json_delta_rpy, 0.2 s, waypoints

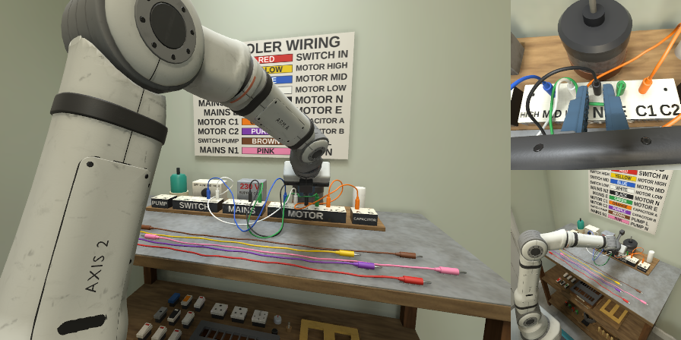R 660 -192 91, 76 1 -65, 2 -100 0, 16. Camera -55 -208 248, 97 22 -14, 22 -97 0

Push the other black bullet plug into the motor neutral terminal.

{"arm": {"position": {"x": -24.3, "y": -0.3, "z": 26.3}, "rotation": {"roll": -2.5, "pitch": 3.1, "yaw": 2.9}, "grip": 0.23}}
